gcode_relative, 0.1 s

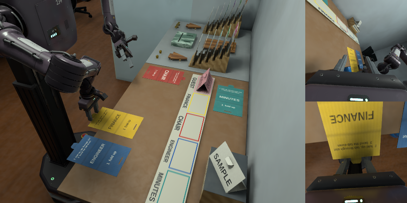R 239 -45 7, 0 0 -100, -2 -100 0, 47. L 306 240 150, 60 -77 -20, -30 -45 84, 56. Base. Camera 765 -692 783, -24 71 -66, 94 33 0

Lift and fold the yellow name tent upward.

T1 G91 G1 X-0.1 Y0.1 Z0.3 A0.0 B0.0 C0.0 S11.1
